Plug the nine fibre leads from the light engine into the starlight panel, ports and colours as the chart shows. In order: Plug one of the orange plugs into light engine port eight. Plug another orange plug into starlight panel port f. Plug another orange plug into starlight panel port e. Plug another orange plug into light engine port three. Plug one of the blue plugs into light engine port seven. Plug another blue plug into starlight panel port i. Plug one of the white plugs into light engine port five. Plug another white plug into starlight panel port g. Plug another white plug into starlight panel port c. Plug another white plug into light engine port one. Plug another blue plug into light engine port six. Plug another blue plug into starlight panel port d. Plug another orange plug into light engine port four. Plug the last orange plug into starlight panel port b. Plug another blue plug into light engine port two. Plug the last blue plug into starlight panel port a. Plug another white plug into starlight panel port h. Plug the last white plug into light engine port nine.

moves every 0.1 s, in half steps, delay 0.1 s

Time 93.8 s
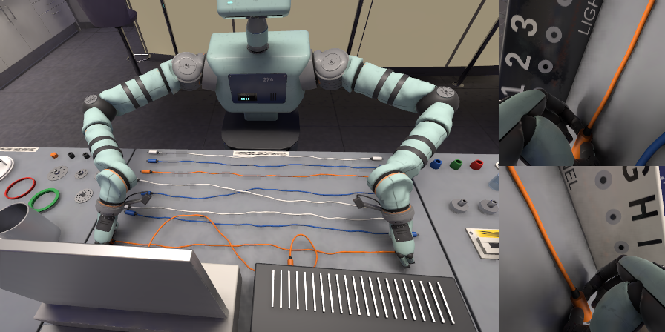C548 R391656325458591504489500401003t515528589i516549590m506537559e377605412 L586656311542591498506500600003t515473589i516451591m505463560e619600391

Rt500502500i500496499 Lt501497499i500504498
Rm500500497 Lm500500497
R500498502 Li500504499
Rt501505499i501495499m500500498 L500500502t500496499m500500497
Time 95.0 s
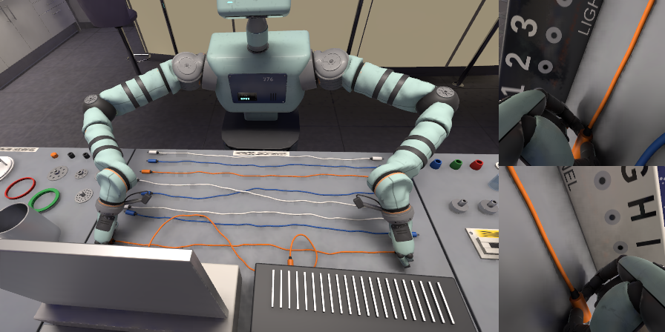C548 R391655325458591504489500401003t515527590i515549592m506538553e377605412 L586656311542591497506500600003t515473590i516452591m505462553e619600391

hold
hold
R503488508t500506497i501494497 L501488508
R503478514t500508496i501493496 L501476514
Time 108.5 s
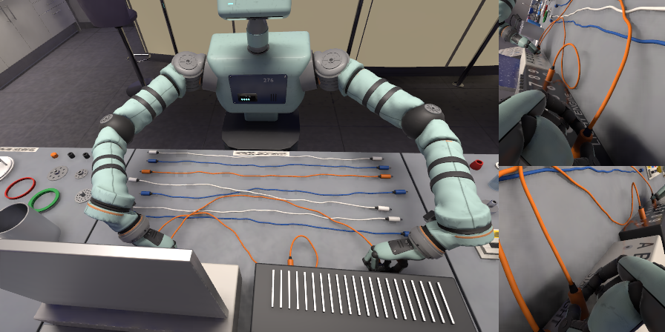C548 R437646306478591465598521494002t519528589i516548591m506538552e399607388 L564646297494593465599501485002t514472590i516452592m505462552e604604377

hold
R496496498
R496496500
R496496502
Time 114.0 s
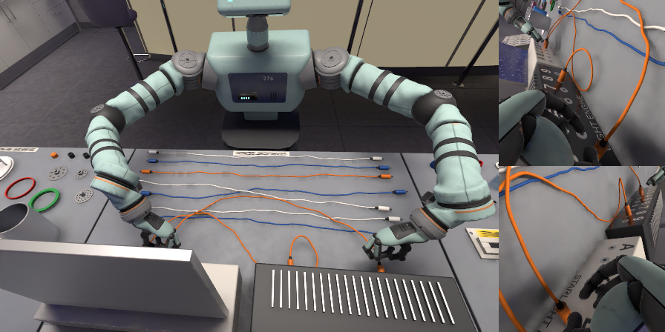C548 R437639311473588462595519477011t514523590i515556591m506537557e390602395 L565638302500593464600500499011t515478591i515445591m505464558e613597384

R486488522498524498500m500499504 L514490515498478500500m500499504
R482490522498528496500 L514490515498474500500i499500500
R478494520496530496500 L516490515500472498500
R474494521496532498500 L518492514500470498500
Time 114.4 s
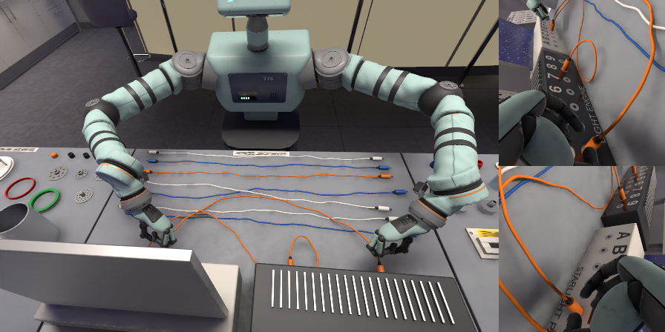C548 R433637315467588466589517457011t514522590i515556591m506536562e385600400 L569637305507593464598499518012t514478591i515444591m505464562e618593390

R472494521496534498500 L519494512500468498500
R470494521496534496500 L521494512498468500500
R470494523498536496500 L523494512498468500500
R470494525498536498500 L523494512500466498500
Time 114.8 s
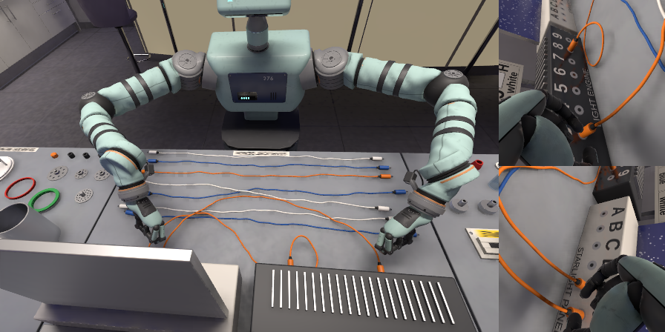C548 R426637320461588473575513435011t514522590i515556591m506536562e381597405 L574636307517593466591499542012t514478591i514444591m505463562e622589395

R470496523496536498500 L521494512500466498500
R472496523496536496500 L519494512498466498500
R472496525496536496500 L520496514498468498500
R473498527496534498500 L520498516498468498500
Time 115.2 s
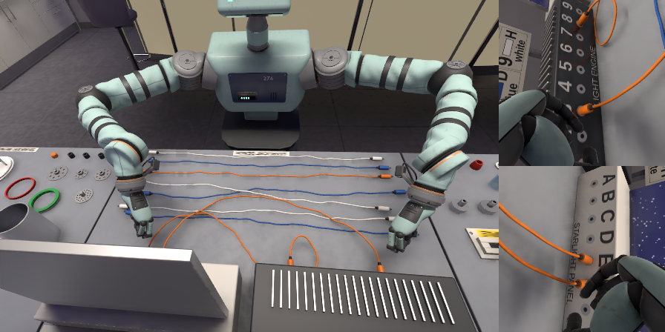C548 R420636325456588482554509416011t514522590i515556591m506536562e378595409 L579636309526592471577498564012t514478591i514444591m505463562e624586399

R475500527496532498500 L520500516498468500500
R477502526498532498500 L520502516500470500500
R477504526498532498500 L518506518500472498500
R477508528498530498500 L518508518500472498500
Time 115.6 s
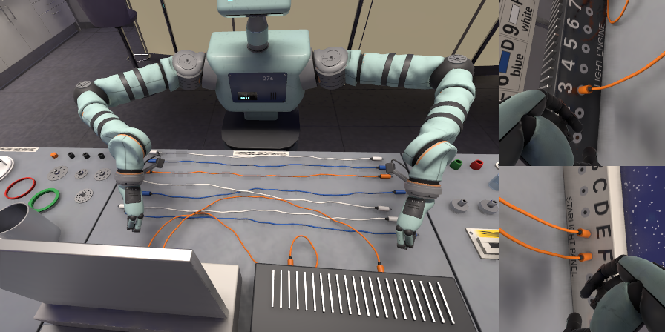C548 R414637331454588491531506405011t514522590i515556591m506536562e376594413 L583637313533592477560499580012t514478591i514444591m505463562e625585402

R479510530498528498500 L520510518500472498500
R479512528496528498500 L522510518500474498500
R479514526496528498500 L520512518498474500500
R480514524498526498500 L518512516498474500500
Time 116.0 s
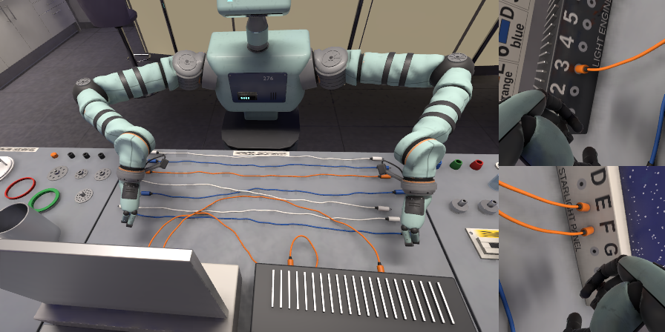C548 R409640337455589498510503401011t514522590i515556591m506536562e375594415 L588640317538591484542499591012t514478591i514444591m505463562e626585403

R480514524498526498500 L516512515500476498500
R480514524498524498500 L516514515500478498500
R482512522498522498500e498504502 L516514515500480498500e498500496
R482510522498520498500 L516510515500482498500
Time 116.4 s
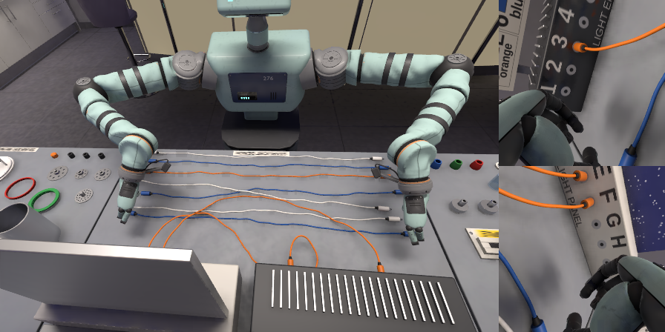C548 R404644342456590505490501400011t514522590i515556591m506536562e374594417 L592643320541591490524499597012t514478591i514444591m505463562e626585403

R482510520498520498500 L515508513500482500500
R486508520498518498500 L513510513500482500500
R488508517498516500500 L511510513500486498500
R493504511 L507504507500492498500
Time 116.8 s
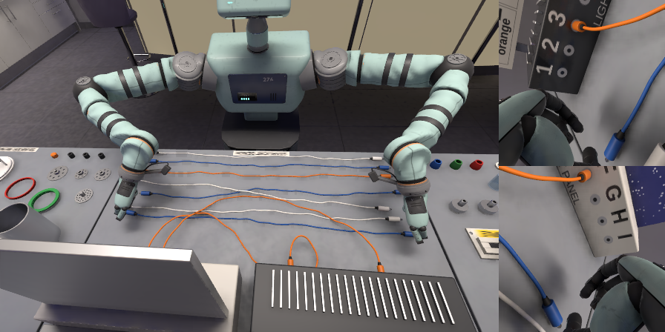C548 R401647346459591510476499403011t514522590i515556591m506536562e373594419 L595646322542591496511499599012t514478591i514444591m505463562e626586403

R498500504
hold
hold
R500500500500494500500 L498502502498502500500
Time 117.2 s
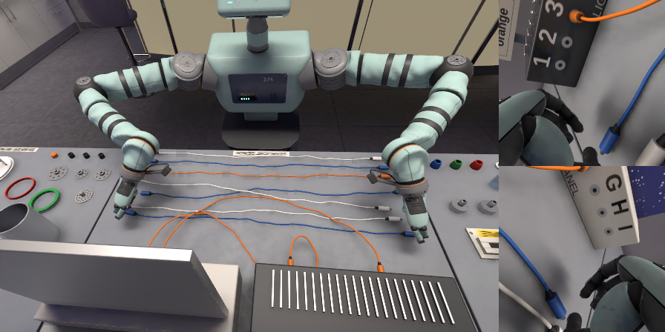C548 R400647347459590510474499403011t514522590i515556591m506536562e373594419 L596647323543590497509499600012t514478591i514444591m505463562e626586403

R500504498500488500500 L498508502
R500508496502488498500 L498510500500502502500
R502508496500488498500 L498510500
R502510496500488500500 L498512500500502500500
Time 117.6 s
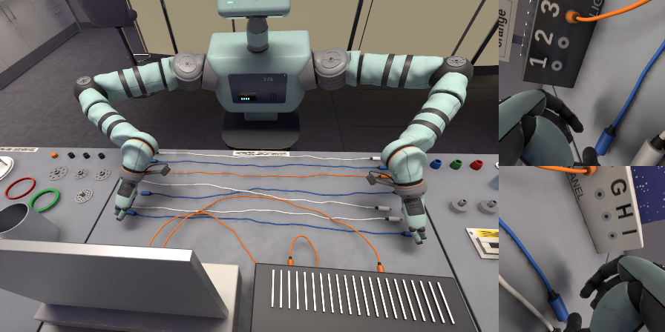C548 R400649346458591508481500402011t514522590i515556591m506536562e373595420 L595649323542591496510500599012t514478591i514444591m505463562e626587403

R500512498500492500500 L498514502
R500512500 L500514502
R500510500 L502512502
R499506494 L500508502
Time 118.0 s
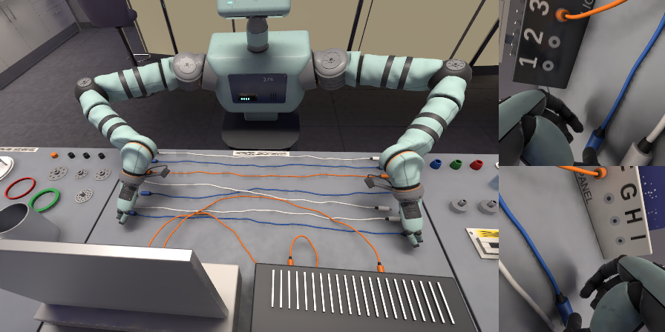C548 R400652345458591506486500401011t514522590i515556591m506536562e373596420 L595653322542591496511500599012t514478591i514444591m505463562e626589402

R497500486 L500504502
R496498482
R498498482 L500500502
R499500486 L500500502
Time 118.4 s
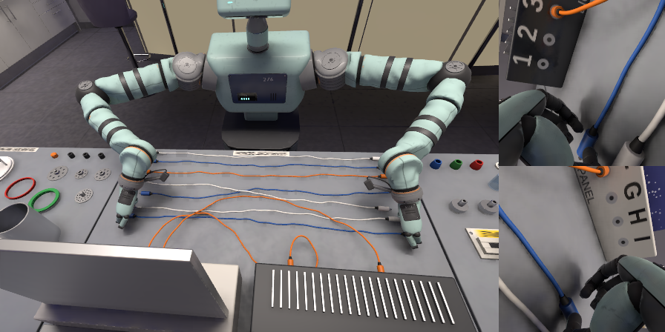C548 R400653342458591506486500401011t514522590i515556591m506536562e374598418 L595654322542591496511500599012t514478591i514444591m505463562e626589402

R497502494 L500500502
R500504500 L498502502
R500504502
R500502502 L500498502
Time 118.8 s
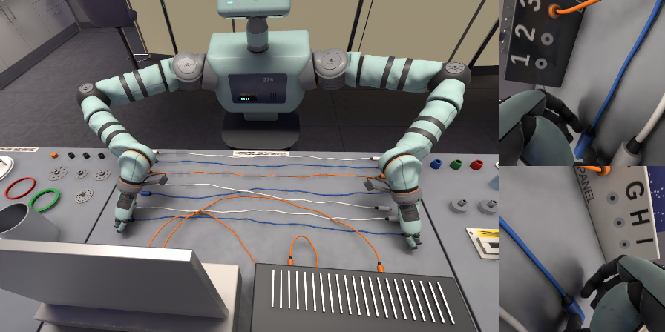C548 R400654340458591506486500401011t514522590i515556591m506536562e374599417 L595655322542591496511500599012t514478591i514444591m505463562e626590401

R500500502 L500498502
hold
hold
R502496502500492500500
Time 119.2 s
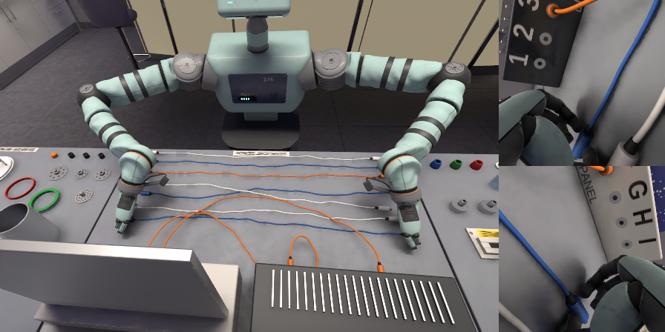C548 R400655340458591506486500401011t514522590i515556591m506536562e374599417 L595655322542591496511500599012t514478591i514444591m505463562e626590401

R502496502500486500500
R502496504500484500500
R504496504500486500500
R502496502500492500500
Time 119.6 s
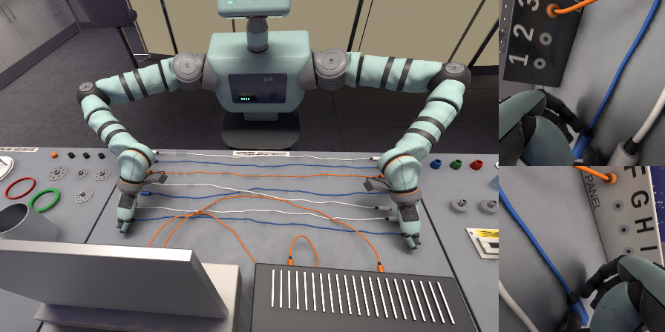C548 R400655340458591501497500400011t514522590i515556591m506536562e373598419 L595655323542591496511500599012t514478591i514444591m505463562e626590402

hold
hold
hold
hold
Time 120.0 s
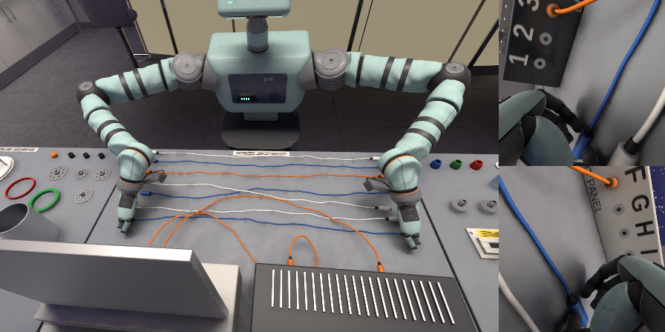C548 R400655340458591501498500400011t514522590i515556591m506536562e373598419 L595655322542591496511500599012t514478591i514444591m505463562e626590401

hold
Rt501505500i500495500 Lt501495500i501505500
hold
Ri500495500
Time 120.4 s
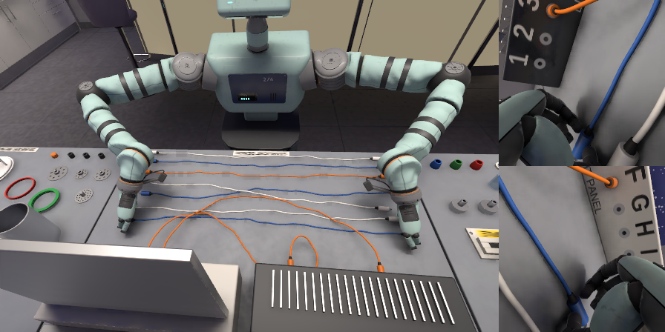C548 R400655340458591501498500400007t515525590i515553592m506536562e373598419 L595655322542591496511500599007t515475591i515447592m505463562e626590401

Ri500495500 Li500505500
Ri501495500 Li500505500
Rt500497500i500499500 Lt500502499i500501499
R500498502t500501499i501497498 L500498502t500497497i501504497m500500499
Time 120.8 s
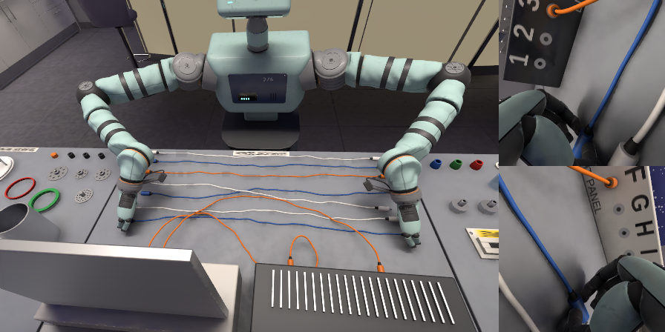C548 R400655340458591501498500400004t515526591i515549592m506536562e373598419 L595655322542591496511500599005t515474591i515450592m505463562e626590401

Rt500506497i501494496m500500498 Lt500492495i501507495m500500497
R500500502t501510495i502492495m500500497 L500498502t501490496i502508496
L500498502i502509496m500500497
Rt501511495i501490495m500500497 Lt501491497m500500497
